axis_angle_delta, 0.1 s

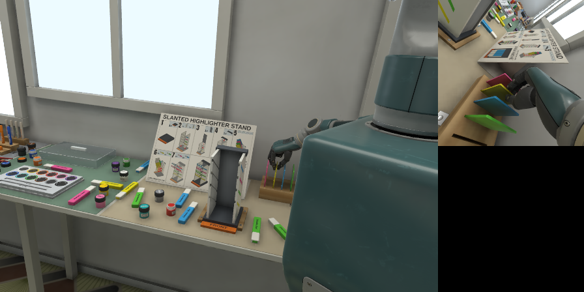R 535 -602 123, 22 -17 -96, 85 52 11, 0, tips 15 41 124, 24 53 126, 5 53 125, -9 40 63, -21 39 57. Base. Camera 0 347 542, 63 -71 -32, -72 -69 8

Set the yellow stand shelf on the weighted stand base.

position: 0.0 0.0 0.0; thumb: 0.8 4.6 -3.1; index: -0.7 -2.6 -1.5; middle: -0.1 -2.2 -1.4; ring: 0.0 0.0 -0.4; little: 0.0 0.1 -0.2
base: 0.0 0.0 0.0
